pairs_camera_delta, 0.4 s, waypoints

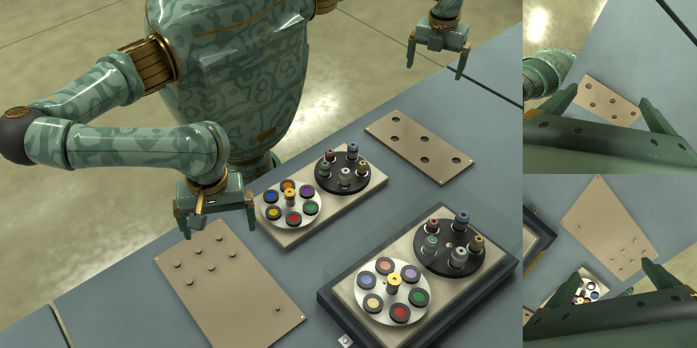R -77 99 893, 8 67 74, -99 14 -1, 108. L 429 -263 1205, 9 67 74, 85 33 -41, 110. Camera 1764, -8 -67 -74

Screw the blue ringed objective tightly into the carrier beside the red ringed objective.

R: position x=+0 y=+0 z=+0 | L: position x=+17 y=-17 z=+14 rotation rx=+0.2 ry=+0.0 rz=-0.2
